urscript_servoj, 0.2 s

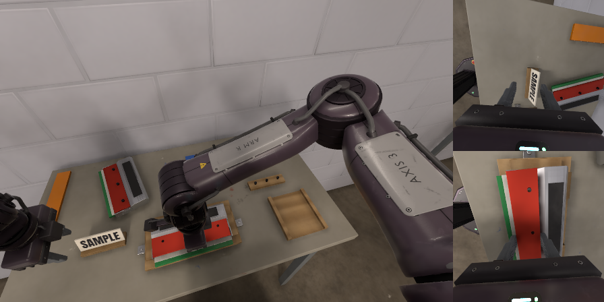R joints 98 2 -112 106 -68 -6 93, 368 54 56, 13 2 -99, 98 16 14, 50. L joints 123 94 -124 131 -84 -9 47, 351 367 124, 16 3 -99, 97 17 16, 50. Torso joints 795. Base. Camera 135 -6 627, 69 -8 -72, -11 -99 0
servoj([1.7043, 0.0290, -1.9502, 1.8417, -1.1806, -0.1097, 1.6279]) # right
rq_move(140) # right
servoj([2.1481, 1.6381, -2.1647, 2.2869, -1.4726, -0.1593, 0.8183]) # left
rq_move(139) # left
set_torso([0.795])
set_base([0.000, 0.000, 0.0000])

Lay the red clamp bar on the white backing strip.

servoj([1.6932, 0.0262, -1.9596, 1.8341, -1.1740, -0.1189, 1.6227]) # right
rq_move(105) # right
servoj([2.1479, 1.6393, -2.1647, 2.2872, -1.4727, -0.1598, 0.8173]) # left
set_base([0.000, 0.000, 0.0002])
